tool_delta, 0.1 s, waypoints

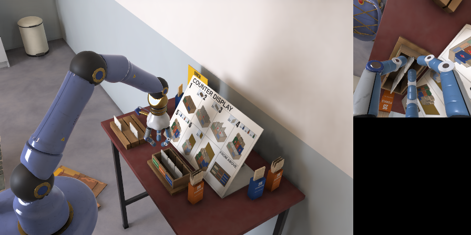R -63 905 1017, -1 100 1, 86 0 52, 23, tips 0 -20 146, 17 10 147, -17 10 147. Base. Camera 1812, 0 61 79, 100 -1 0

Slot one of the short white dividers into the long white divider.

R574488500501496500499i499500500m500500500 B500501500
